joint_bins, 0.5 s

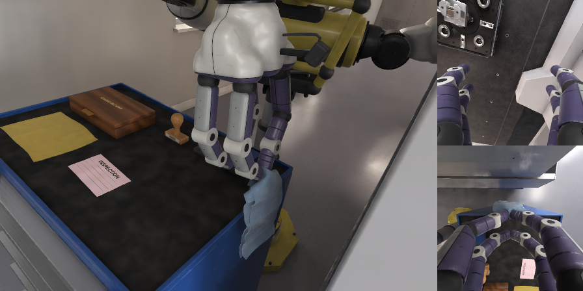R joints 108 -9 -91 35 108 -94 59, 859 111 138, 4 16 -99, 97 -23 0, 0, tips 29 -14 232, 29 12 231, -29 9 231, -29 -10 231. L joints 2 114 2 87 -66 95 -91, 517 868 134, 0 0 -100, 0 -100 0, 202, tips 29 117 235, 29 -117 234, -29 -117 234, -29 117 234. Torso joints 548. Camera 1250 206 417, -79 -29 -54, -40 91 10

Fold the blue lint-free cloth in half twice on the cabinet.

127 133 128 137 127 129 131 0 128 128 128 128 128 128 128 128 128 128 128 128 128 128 128 128 128 128 128 255 128 128 128 128 128 128 128 128 128 128 128 128 128
